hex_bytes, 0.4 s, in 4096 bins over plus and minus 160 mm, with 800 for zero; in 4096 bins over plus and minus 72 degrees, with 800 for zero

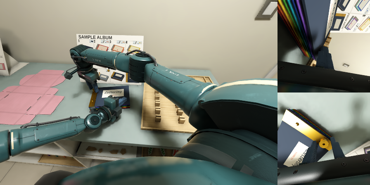R -255 424 470, 0 100 1, -84 0 54, 36. L -77 436 397, 49 27 83, 9 -96 26, 0. Base. Head -36 44. Camera 487, 0 69 72, 100 0 0

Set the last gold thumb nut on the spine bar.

8027F97EF7FC80338CAB2800800800800800800FFF800800800800800
